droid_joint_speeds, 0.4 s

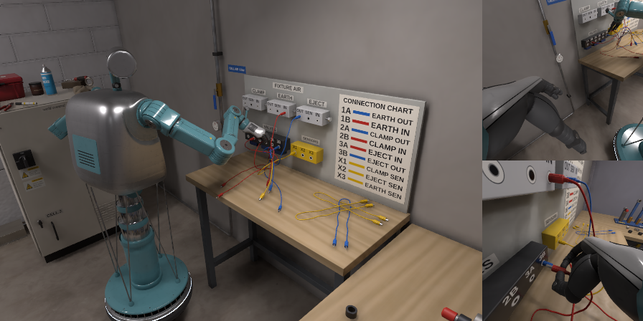R joints 38 46 -26 105 6 -107 129, 538 -460 171, 57 -10 -82, -23 -97 -4, 2, tips 18 34 106, 19 56 108, 6 45 63. L joints -20 54 49 128 101 -86 1, 307 350 230, -18 -38 -91, -91 42 0, 96, tips 15 12 123, 21 -106 124, 4 -106 125. Torso joints 317. Base. Camera -813 -1308 790, 73 55 -41, 58 -81 -6

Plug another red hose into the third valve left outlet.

[0.00, -0.16, -0.17, -0.24, -0.21, 0.11, 0.10, 1.00, 0.000, 0.000, 0.000, 0.000, 0.000, 0.000, 0.000, 0.000, 0.000, 0.00, 0.00, 0.00, 0.00, 0.00, 0.00, 0.00, 0.00, 0.000, 0.000, 0.000, 0.000, 0.000, 0.000, 0.000, 0.000, 0.000, 0.001, 0.000, 0.000, 0.000]
